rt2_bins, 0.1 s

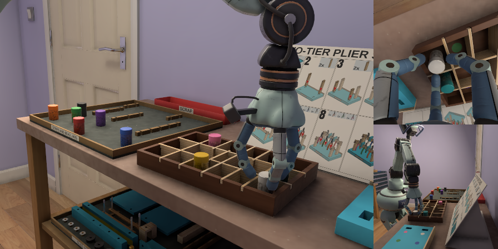R 471 -322 55, 0 0 -100, 50 87 0, 42, tips 0 -29 147, 25 14 147, -25 15 147. Base. Camera 84 -712 280, 48 84 -26, 87 -49 4

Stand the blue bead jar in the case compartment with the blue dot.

0 128 128 131 128 128 128 178 128 128 128 128 128 128 128 128 128 128 128 128
